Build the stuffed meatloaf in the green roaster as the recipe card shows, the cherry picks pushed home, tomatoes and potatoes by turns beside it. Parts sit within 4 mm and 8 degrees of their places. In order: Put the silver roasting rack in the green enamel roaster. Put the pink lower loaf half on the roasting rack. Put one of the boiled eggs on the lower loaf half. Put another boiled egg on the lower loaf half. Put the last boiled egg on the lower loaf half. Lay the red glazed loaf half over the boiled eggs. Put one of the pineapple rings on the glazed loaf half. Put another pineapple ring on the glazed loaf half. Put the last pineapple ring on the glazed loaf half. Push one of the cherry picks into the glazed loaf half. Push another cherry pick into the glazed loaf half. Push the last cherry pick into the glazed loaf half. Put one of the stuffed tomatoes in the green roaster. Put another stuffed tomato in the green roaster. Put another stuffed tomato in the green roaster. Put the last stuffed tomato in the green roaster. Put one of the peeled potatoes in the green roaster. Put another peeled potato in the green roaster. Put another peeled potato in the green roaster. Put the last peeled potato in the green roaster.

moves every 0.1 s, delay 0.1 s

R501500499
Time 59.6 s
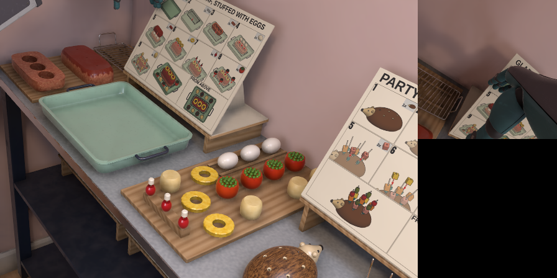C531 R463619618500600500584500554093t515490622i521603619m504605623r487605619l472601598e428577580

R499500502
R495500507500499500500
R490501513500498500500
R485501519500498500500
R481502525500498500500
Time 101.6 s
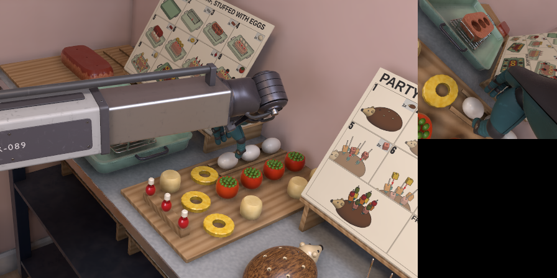C531 R532664514516598513439500579053t515513622i521582623m504581623r488582619l472584606e521615477

R501514500
R500513500
R500510500
R500508500
R500506500
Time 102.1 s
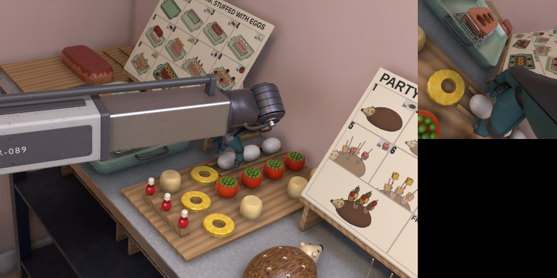C531 R532670514516598513439500579053t515513622i521582623m504581623r488582619l472584606e521621477

R501504500500499499500
hold
R500500500500500500500
R500500500
hold
Rt500502500i500497500m500499500r500498500l500498500
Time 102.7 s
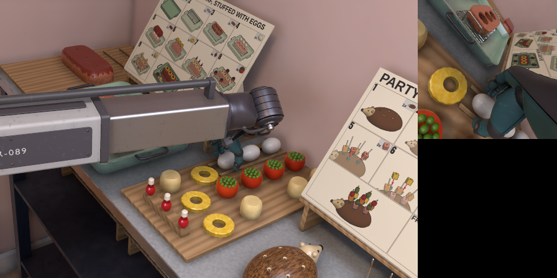C531 R532672514517598513439500579053t515513622i521582623m504581623r488582619l472584606e521622477

Rt500505500i500493500m500495500r500495500l500495501
Rt500509500m500492500r500492500l500492501
Rt500510500i500495500r500495500l500493501
Ri500496500m500495500r500495500l500494501
Ri500496500m500496500r500495500
Rt500499499i500501500m501500500r500495500l500497500
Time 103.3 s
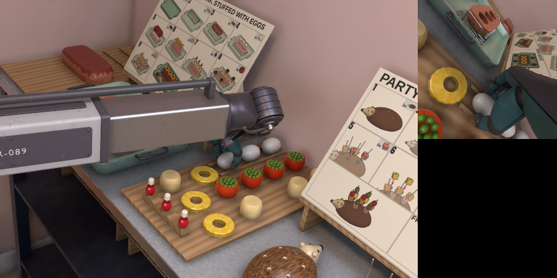C531 R532672514517598513439500579037t515522622i521574623m504574623r488575619l472574607e521622477

Rt500504498i500499500m500499499r500496500
Rt500510497i500496499m500498499
Rt501512497i500494499m500497499l500499500
Rt501510498
Ri500494500m500495499
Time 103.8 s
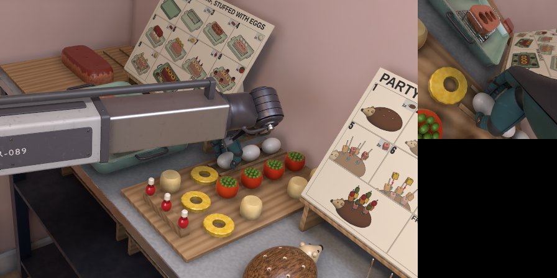C531 R532672514517598513439500579035t515524621i521573623m504574623r488569619l472571607e521622477

R500498500
R500496500t500510498i500493499r500499500l500499500
R500494499
R501493499
R501491499
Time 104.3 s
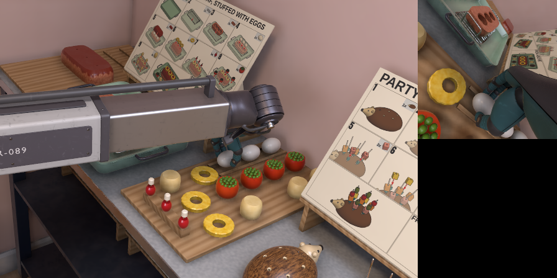C531 R532671514517598513439500579034t515524622i521573623m504573623r488568619l473570608e521621477

R501490500
R501488500
R501488500
R501492499
hold
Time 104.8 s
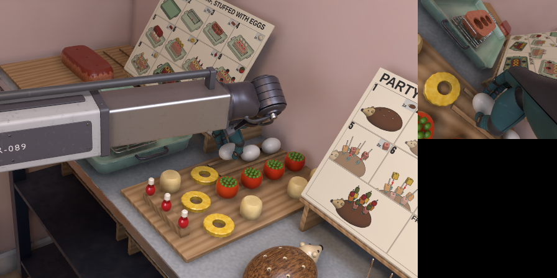C531 R532665514517598513439500579034t515524622i521573623m504573623r488568619l473570608e521616477

R500500500
hold
hold
hold
R497496498500501500500
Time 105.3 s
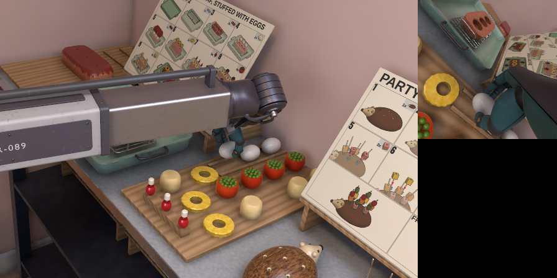C531 R532665514517598513439500579034t515524622i521573623m504573623r488568619l473570608e521616477

R493491495
R487484493500502500500
R482479492500504500500
R475475494500506500500
R471475496500507501500
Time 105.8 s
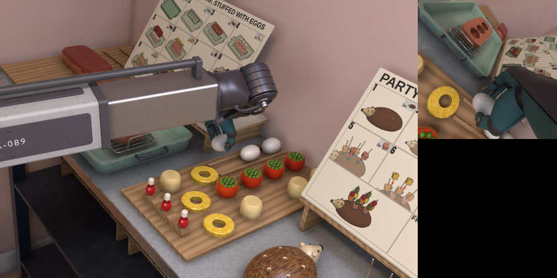C531 R525657511518598512443500582034t515524622i521573623m504573623r488568619l473570608e515611474

R472480501500511501500
R476488505500516500500
R477494509500518500500t502511497
R476496513500518500500
R475496515500517500500
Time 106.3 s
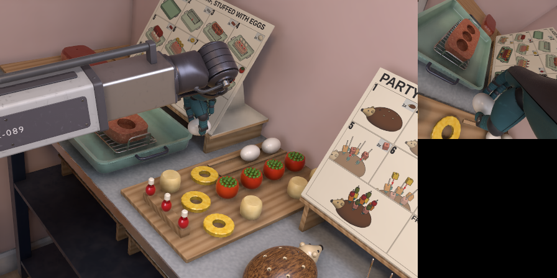C531 R512650512520598508462500593034t515524622i521573623m504573623r488568619l473570608e495604472

R475496515500517500500
R475497515501518500500
R475497516501518500500
R475498517500517500500t500510498i499493499m501495499
R476498517500517500500
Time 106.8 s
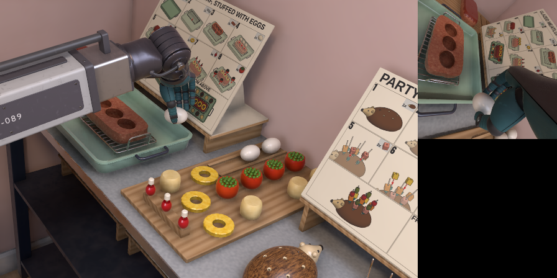C531 R497648520521598500498500600034t517524622i521573623m504573623r488568619l473570608e473603476

R478498518501517500500
R478498518501518500500
R476499520500518500500
R473500523500517500500
R470500528500517500500
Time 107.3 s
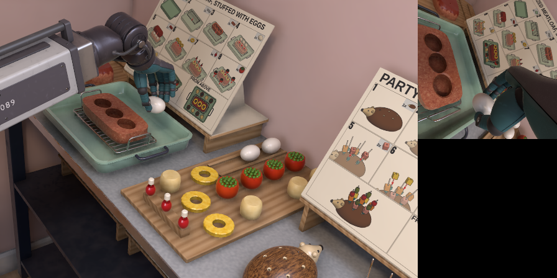C531 R485647528520598494528500596034t516524622i521573623m504573623r488568619l473570608e454602486

R468500531500518500500
R468501533500518500500
R468501534501517501500
R468501534501517501500
R469501533500517500500
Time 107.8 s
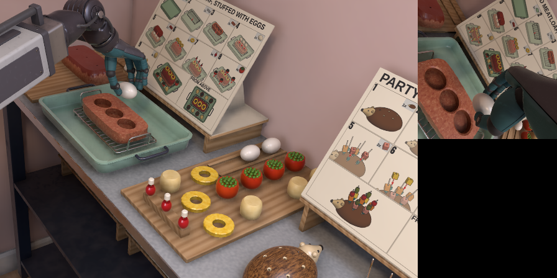C531 R467648544517598488557500582034t516524622i521573623m504573623r488568619l473570608e434602503

R473503529500516500500
R478505525500514500500
R483509520500511501500t499511498
R488514515500507501500
R493517509500504500500
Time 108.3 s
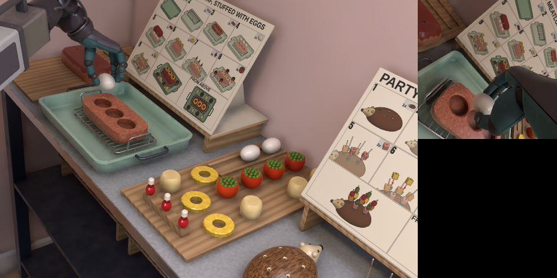C531 R451651559513598483578500563034t516524622i521573623m504573623r488568619l473570608e420604522

R497517505
R499514501
R501510500
hold
hold
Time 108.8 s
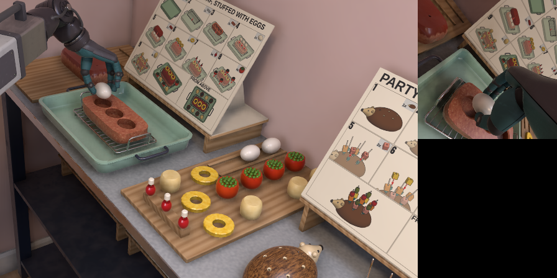C531 R450658561513598483579500561034t515524622i521573623m504573623r488568619l473570608e417610525

R501500499
hold
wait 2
R501502500
R501505501
R501507502500499500500
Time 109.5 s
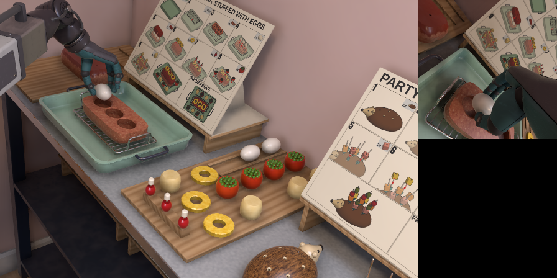C531 R449659561513598483579500561034t515524622i521573623m504573623r488568619l473570608e417611525

R501508502
R501507501
R502506500
R502505500
R501505500
